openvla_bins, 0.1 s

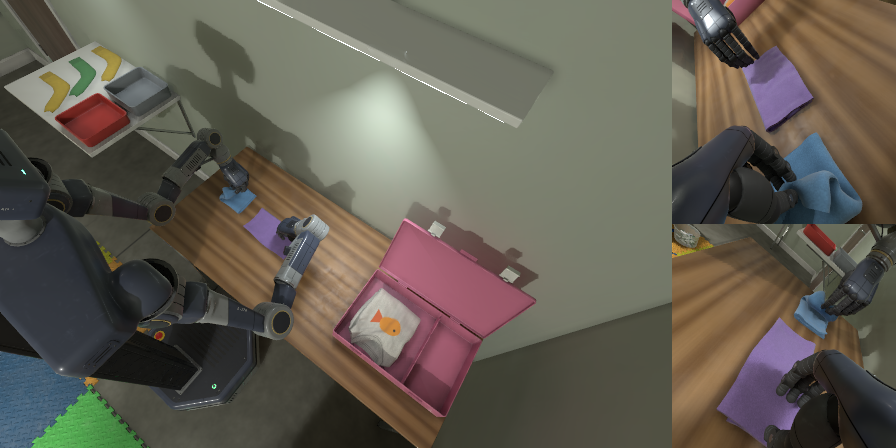R -175 61 1228, -6 49 87, -79 -56 26, 34, tips 15 22 124, 21 71 125, 4 71 125, -12 71 121, -28 73 109. L -400 -139 1315, -20 39 90, -78 -61 9, 4, tips 13 -36 125, 21 -55 126, 3 -55 126, -12 -49 122, -27 -51 109. Base. Camera 1161, 6 -49 -87

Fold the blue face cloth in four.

128 128 128 128 128 128 90 128 128 128 128 128 128 128 128 128 128 128 128 128 128 128 129 129 128 129 127 128 0 128 128 128 128 128 128 128 128 128 128 128 128 128 128 128 128 128 128
